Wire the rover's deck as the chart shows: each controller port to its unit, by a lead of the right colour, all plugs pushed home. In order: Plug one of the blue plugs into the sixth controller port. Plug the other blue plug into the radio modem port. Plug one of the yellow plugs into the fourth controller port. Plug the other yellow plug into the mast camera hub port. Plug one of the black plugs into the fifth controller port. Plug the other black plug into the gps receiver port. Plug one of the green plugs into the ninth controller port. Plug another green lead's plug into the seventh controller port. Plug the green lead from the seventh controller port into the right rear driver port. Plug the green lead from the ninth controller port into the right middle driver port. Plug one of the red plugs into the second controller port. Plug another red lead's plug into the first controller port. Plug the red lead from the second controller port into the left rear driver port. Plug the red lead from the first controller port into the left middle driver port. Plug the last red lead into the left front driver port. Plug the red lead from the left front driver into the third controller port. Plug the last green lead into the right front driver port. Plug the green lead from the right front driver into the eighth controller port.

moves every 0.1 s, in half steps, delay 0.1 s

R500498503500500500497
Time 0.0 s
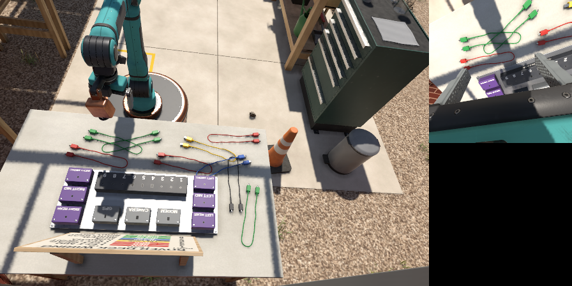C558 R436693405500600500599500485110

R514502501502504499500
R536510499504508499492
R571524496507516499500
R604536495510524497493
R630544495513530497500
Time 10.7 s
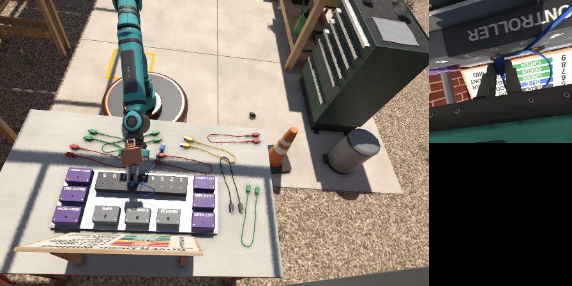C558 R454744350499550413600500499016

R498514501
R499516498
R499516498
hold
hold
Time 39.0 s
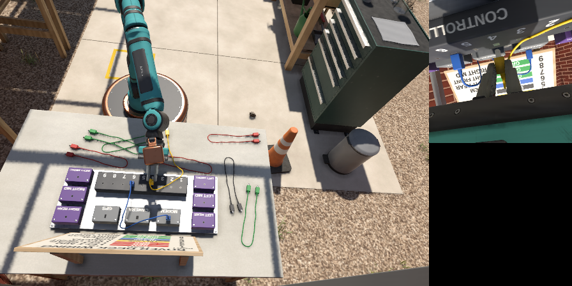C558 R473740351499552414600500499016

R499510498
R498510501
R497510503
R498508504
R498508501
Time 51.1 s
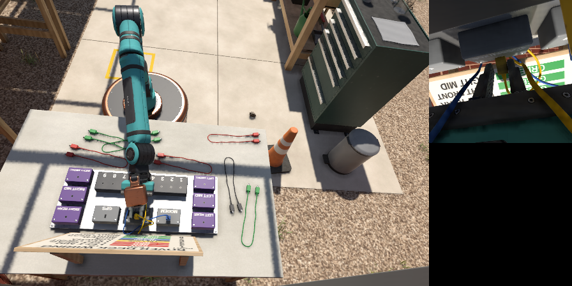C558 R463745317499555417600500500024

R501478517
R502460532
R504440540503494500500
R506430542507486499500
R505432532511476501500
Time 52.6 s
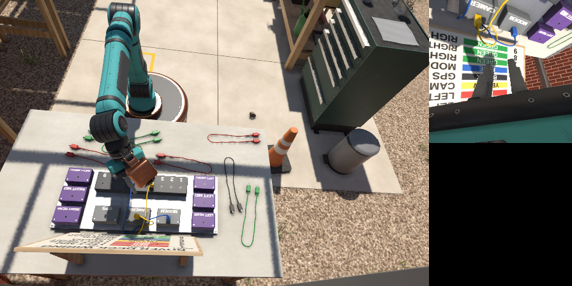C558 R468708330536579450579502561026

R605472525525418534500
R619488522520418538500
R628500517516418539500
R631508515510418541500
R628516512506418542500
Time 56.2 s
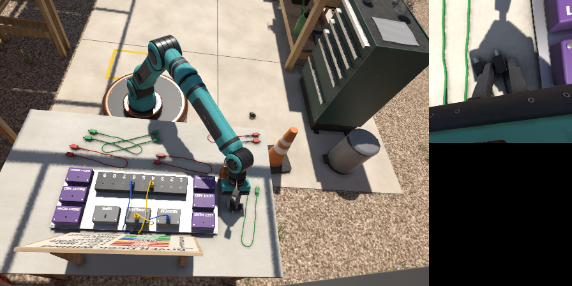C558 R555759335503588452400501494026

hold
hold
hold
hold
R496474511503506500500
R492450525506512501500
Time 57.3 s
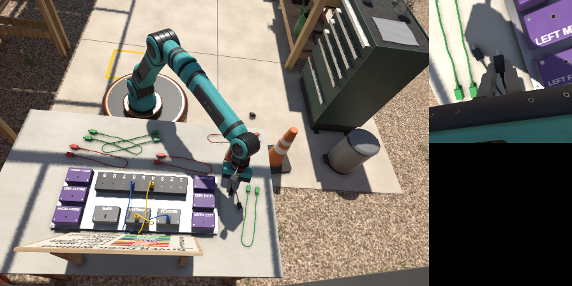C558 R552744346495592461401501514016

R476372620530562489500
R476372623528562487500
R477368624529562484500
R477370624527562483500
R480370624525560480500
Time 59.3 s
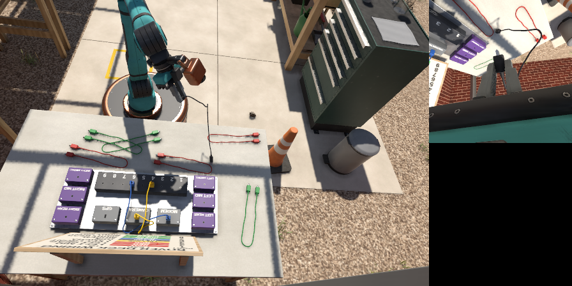C558 R494685408546585473551499586016

R424592363477564478500
R428592358475562482500
R428592358473562483500
R427590363471562487500
R428588370470562488500
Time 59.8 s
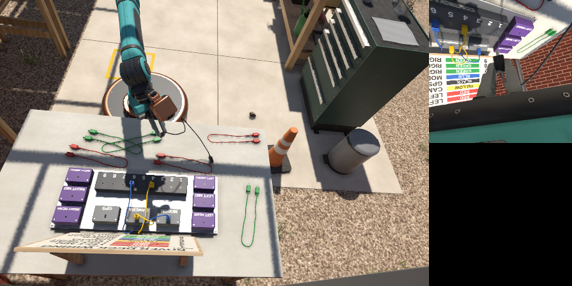C558 R481702382541572445581499558016

R434584381471558493500
R440580392472554494500
R451570411476544496500
R465560435480536498500
R475554456484528500500
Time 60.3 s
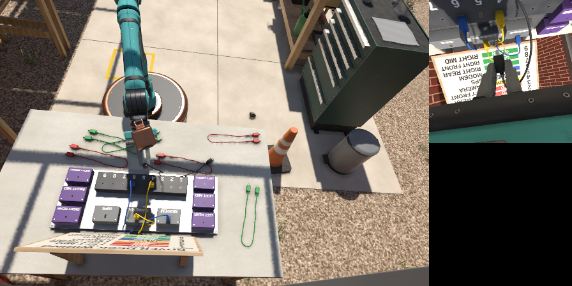C558 R467720358518558420598500522016

R484546471487524500500
R488546479490520500500
R492548484490518500500
R493554488492514499500
R495556491494510499500
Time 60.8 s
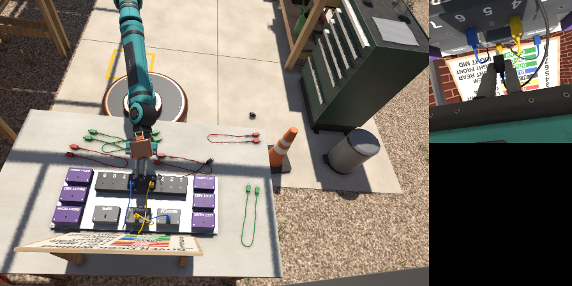C558 R463732351502550413600500503016

R498544494497506500500
R499528498
hold
R500504503
hold
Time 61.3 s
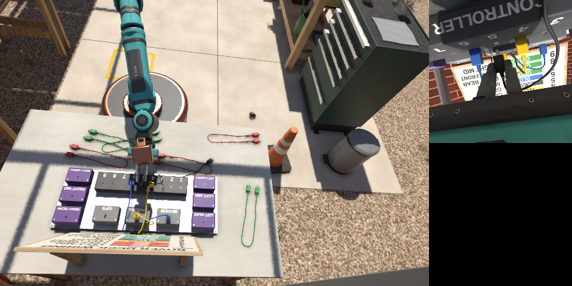C558 R463740349499548412600500500016

hold
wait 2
R498500501
R501504502
R501508502
R501510502
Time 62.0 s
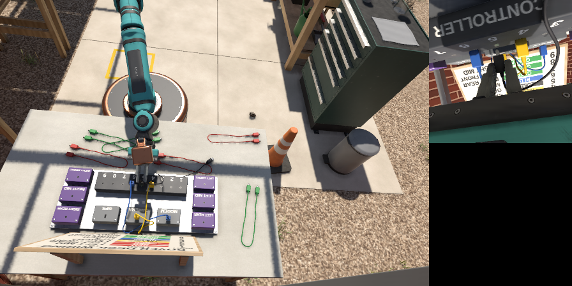C558 R463740349499548412600500499016

R500512503
R501512504
R499512506
R499510506
R500512503
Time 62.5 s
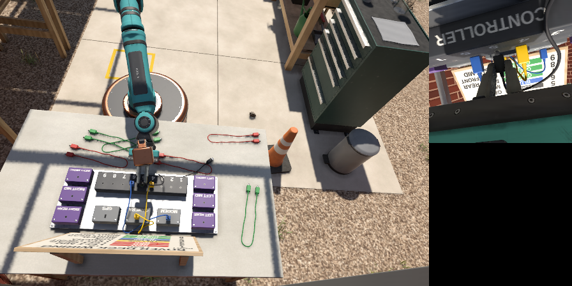C558 R463743350499548412600501499016

R500514503
R500516503
R501518502
R501518502
hold
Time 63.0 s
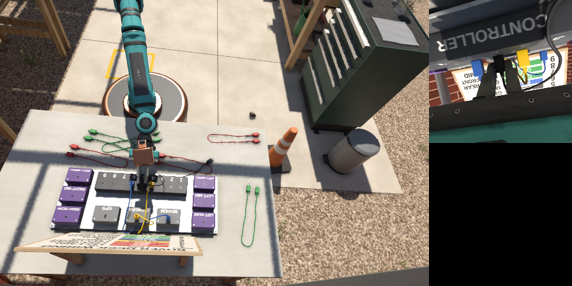C558 R463744350499547412600501499016

hold
hold
R500506503
R498502501502500499515
R498502501502500499508
hold
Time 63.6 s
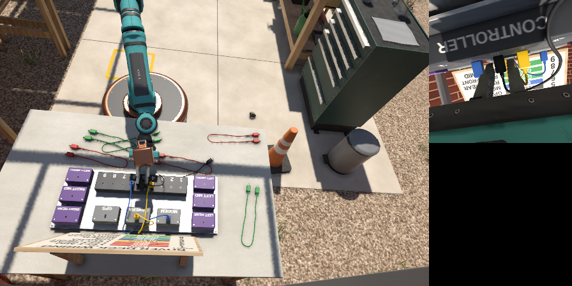C558 R463745350499547412600500499031

hold
R499492506
R500478518
R499460534
R498442545506504501500
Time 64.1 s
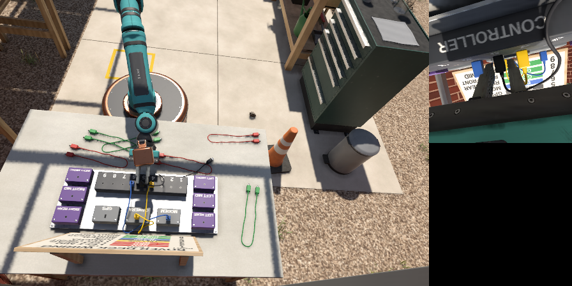C558 R464744351499547412600500499024

R498436548510508500504
R504434546520514499500
R513434544532522498500
R524434545542528494500
R559454550554536490500
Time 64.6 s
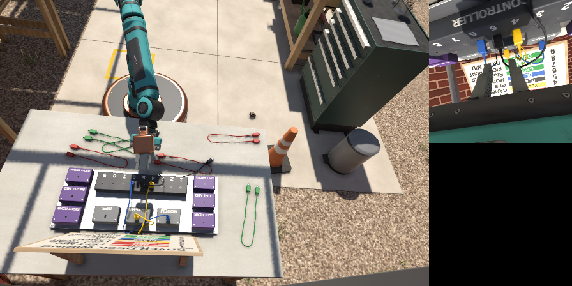C558 R464731360492557418600500490028

R594478555561542486500
R632506558564544481500
R655522560563546479500
R665530559559544475500
R668532557558544473504
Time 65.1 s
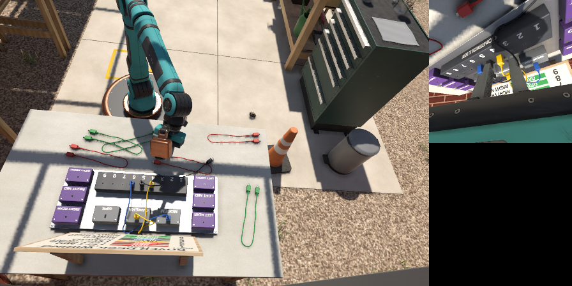C558 R483728369482584449594499465028

R665532554556544467500
R660534550555544466500
R651544550551546461500
R638558545550544460500
R603570535538538464500
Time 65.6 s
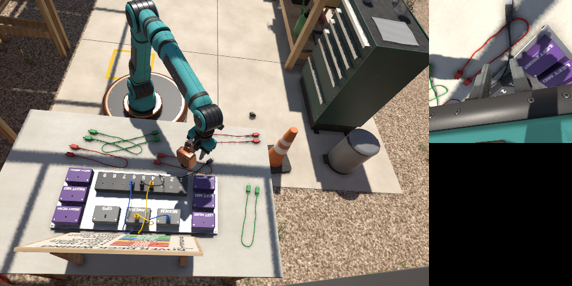C558 R516735381492599490578500438032

R566572524527526473503
R531554513514516486500
hold
R501510502503504497495
hold
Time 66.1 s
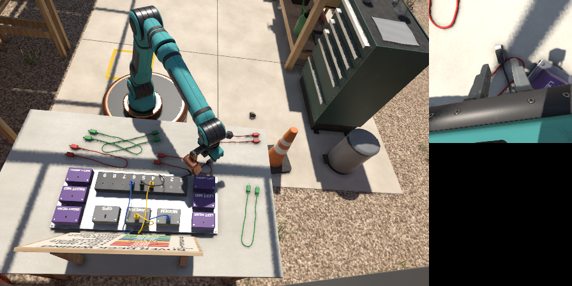C558 R531748386509599509566501425035

hold
hold
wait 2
R500520503
R500542503497502500500
R501558504
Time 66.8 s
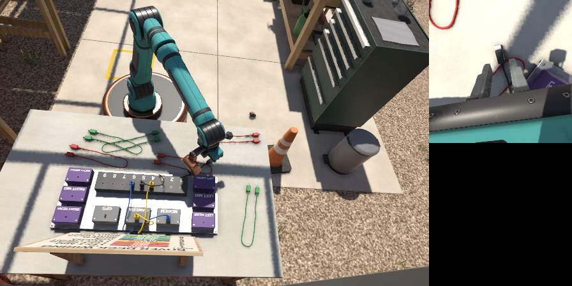C558 R531749385510599510565501424030

R500556503
R498536504500502500500
R498518501
hold
R498498501500500500470
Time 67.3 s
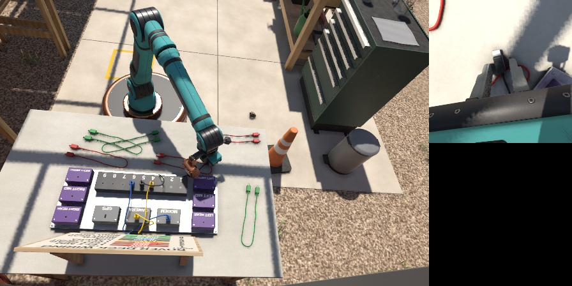C558 R531759386510599509564500423030

hold
hold
hold
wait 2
R501480507499506498500
R501464514499516498500
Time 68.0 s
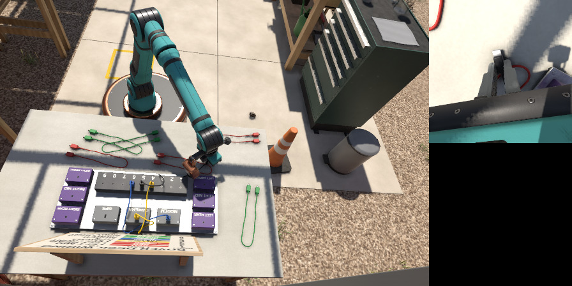C558 R531759386510599509564501423013

R504460530500536500500
R505472545500554500500
R506492549500566500500
R504508546498568501500
R502522532500558500500
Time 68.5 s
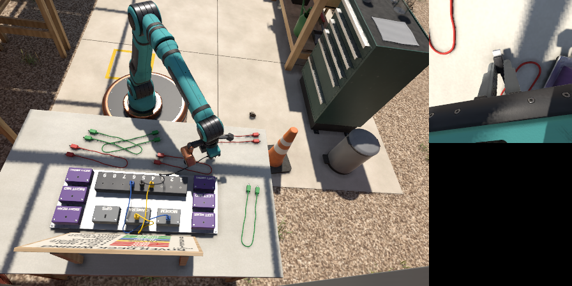C558 R532754392512599505538500407013

R501530517500542500500
R501524507500524500500
R500512503500510500514
R497502503500504500504
R497498503
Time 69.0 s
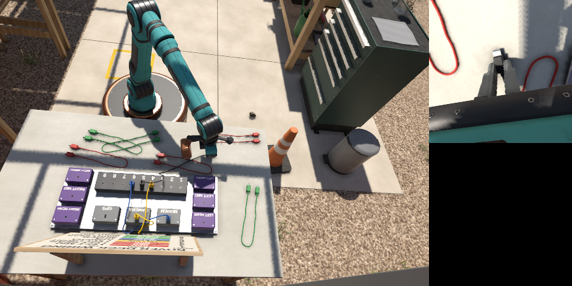C558 R532759395513599502514500401024

hold
R500496503500500497500
R498496501501500486500
R498494501503500469500
R497496500504500458500
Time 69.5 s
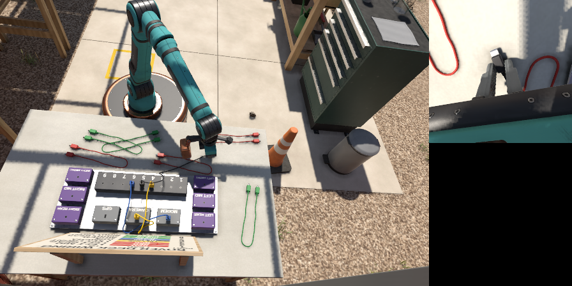C558 R532759395516599503514500401017

R497496500505500452500
R500498500506500451500
R500498500505500452500
R500496500503500466500
R498496501
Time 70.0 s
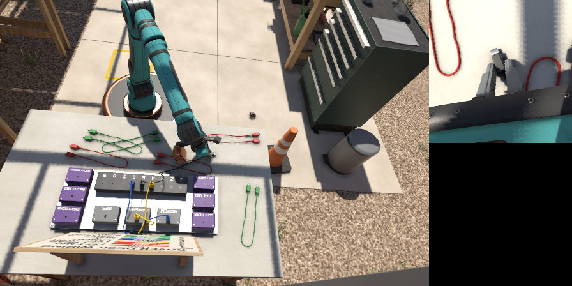C558 R532759395545589507514500401017

R500496503499500493500
hold
hold
hold
R504498505500500503504
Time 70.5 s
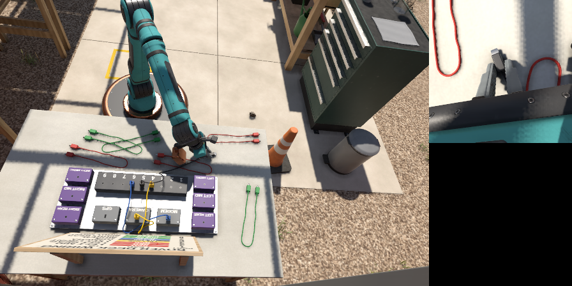C558 R532759395552585507514500401017

R511498507501500504492
R511496507501500504491
R507496505500500503479
hold
hold
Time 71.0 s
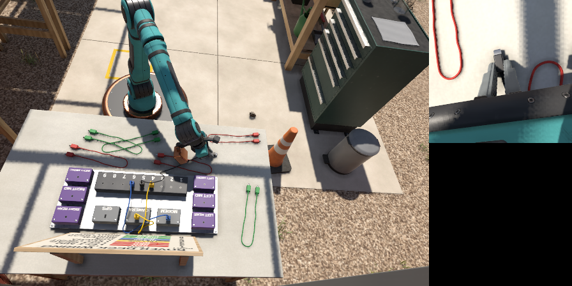C558 R534759395550586507514500401013

hold
R490474498500494503500
R478450489499484508500
R449420469495464519500
R423404449491444528500
R402394433487430534500
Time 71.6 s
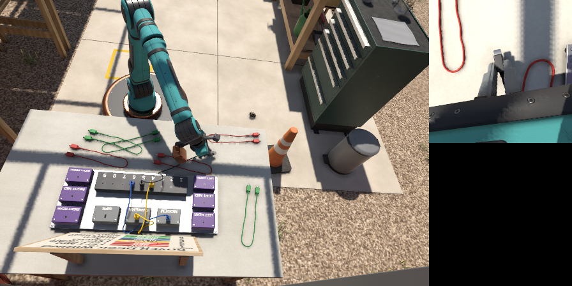C558 R531753394546588510521500402013

R391390426483422537500
R391388423479420538500
R393384425475420536500
R396380423471420531500
R398378423467420527500
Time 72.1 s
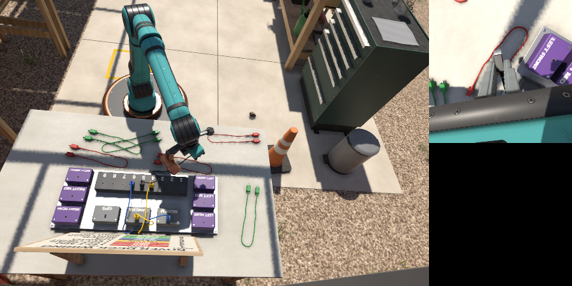C558 R511731379516598514568500427013

R401378416464420522500
R401382410461420519500
R400382409459420516500
R401386410458420511500
R401402413457420504500
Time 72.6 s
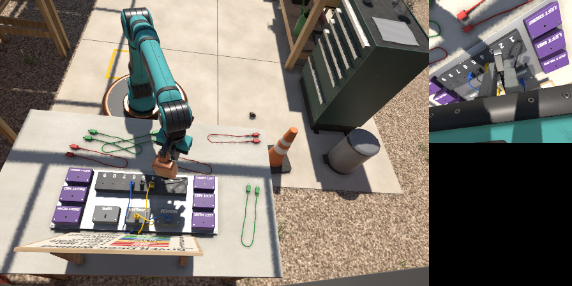C558 R491707361499600493597500475013

R402422417456418500500
R402450420457418494500
R402472420456420490500
R396500420459420484500
R390526419460420479500
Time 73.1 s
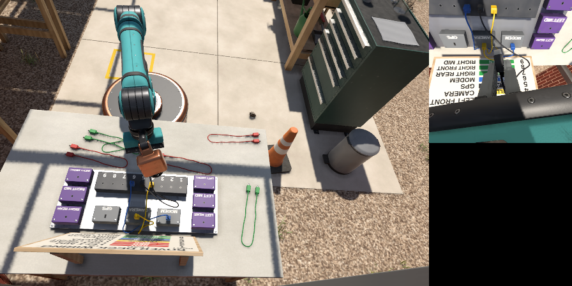C558 R472693344512593466595500533013

R386550420464420475500
R386568423466420471500
R393576425471422467500
R400582432474422465500
R415592446480420462500
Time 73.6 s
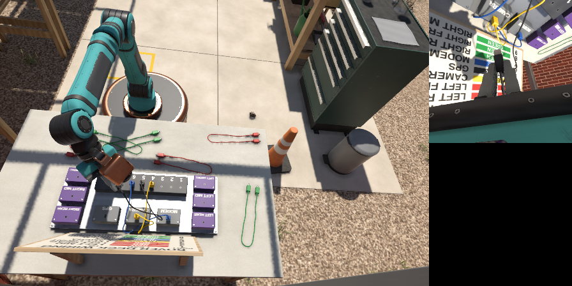C558 R452701329545580461566500575013

R427606461484420461500
R445620480488424460500
R461628490492432465500
R479614499495452475500
R493592504500474487500
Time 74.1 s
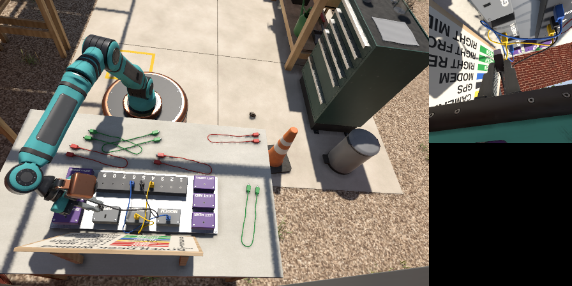C558 R435725318582557490512501599013

R499560506
R502536506
R501518502
hold
hold
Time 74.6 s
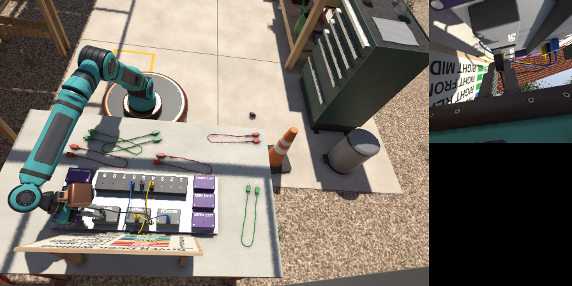C558 R434738319585552499501500600013

hold
hold
hold
hold
R504498502
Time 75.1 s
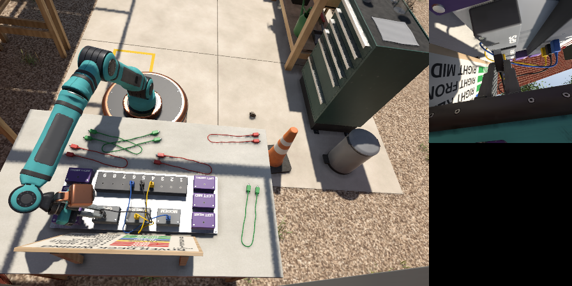C558 R434739318585552499501500600013

hold
hold
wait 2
R501500502
R504504502
R504508502
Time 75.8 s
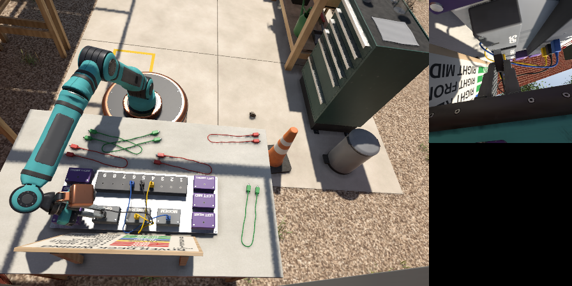C558 R434739318585552499501500600013

R504510502
R501510502
R501510502
R501510502
R501512502
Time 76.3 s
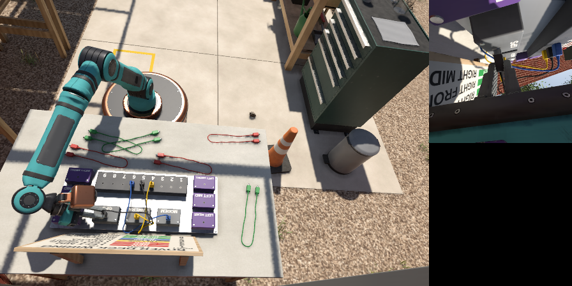C558 R435742318585552499501500600013

R501514502
R501514502
R501516502
R503516503
R503516503
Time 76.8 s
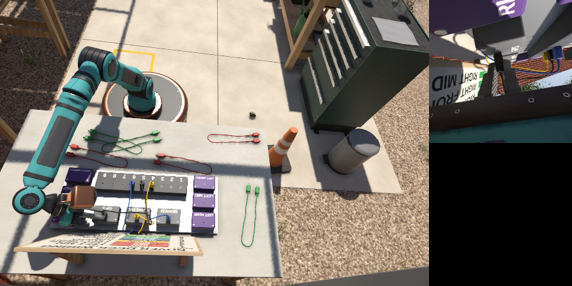C558 R434743318586552499501501600013

hold
hold
R503506503
R504502505501498502515
R502500506501498502511
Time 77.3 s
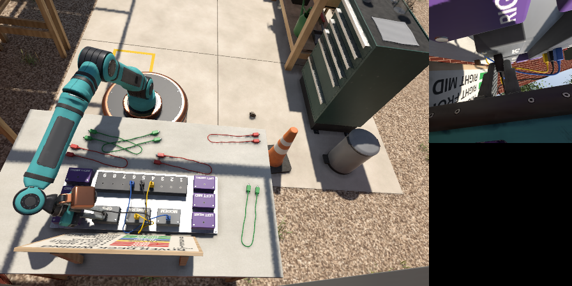C558 R434744318586551499501501600013

hold
hold
R497492503
R487480500
R473460501500500503500
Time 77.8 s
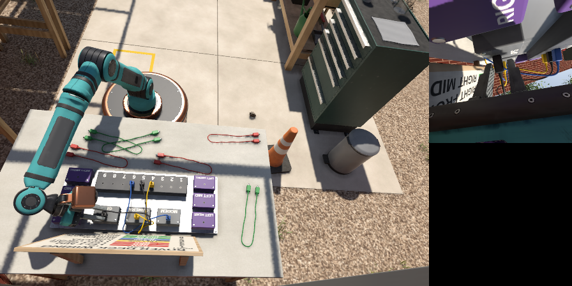C558 R435744319586552500500500600024

R462430500500502510500
R456402500500502518500
R460374499500502531500
R467356501501502543504
R468344511502504553500
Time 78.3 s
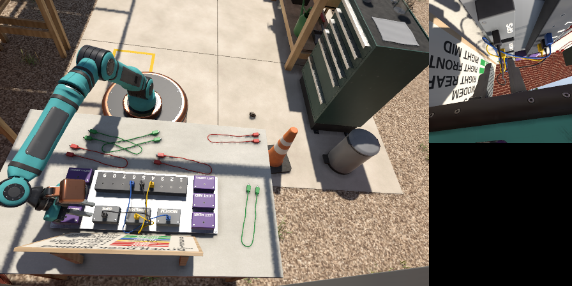C558 R427731318581559499501500600024

R463344530501504558500
R455370568502504563500
R452406606502504563500
R456456639504504562500
R460498657503504557500
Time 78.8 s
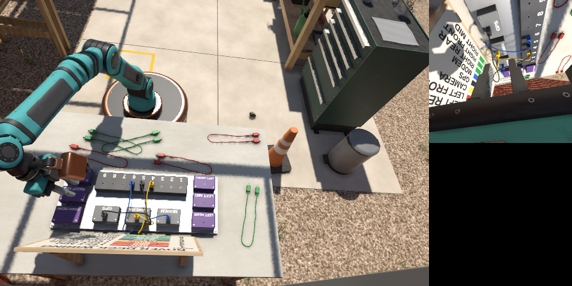C558 R419703326551586498504500600028

R464532661503504557500
R464554661504504556500
R465572657504502556500
R466584654506502555500
R468592650506502555500
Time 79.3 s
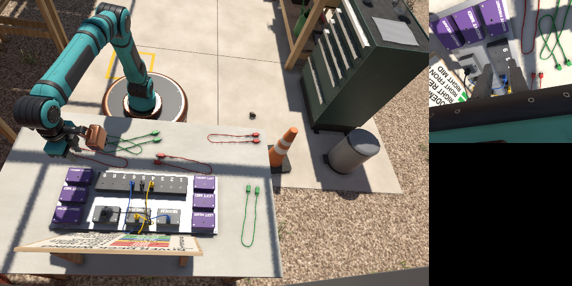C558 R410709360509600499507501600028

R471596648506502555504
R471596645506504555500
R470594641506504555500
R471598635506504555500
R473604625507502553500
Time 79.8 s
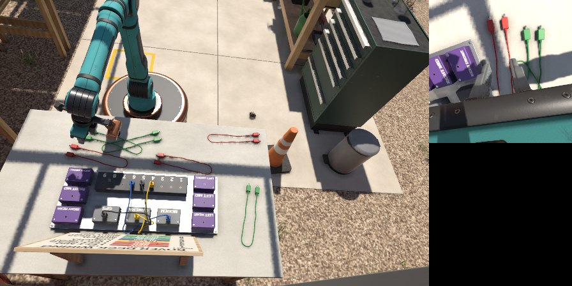C558 R404726387475597502509501600032

R477602599507502543500
R484592569506500529503
R490564539503500516500
R497534518501500507495
R499510508
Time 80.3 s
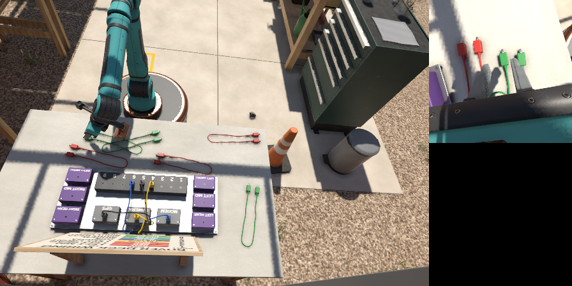C558 R399746405448585505510501599035

hold
hold
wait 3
R490514503500502500500
R483530504500502500503
R477548506502504499500
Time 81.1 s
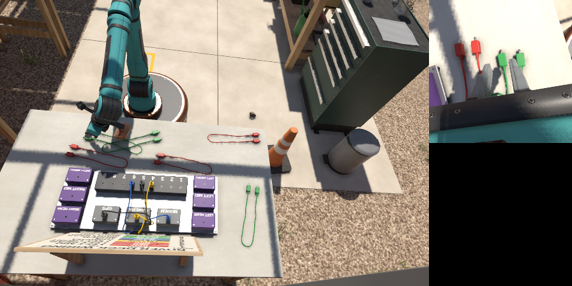C558 R399747406448585505511501599030

R478554505500504500496
R485552504
R493542504
R498526504500500500500
hold
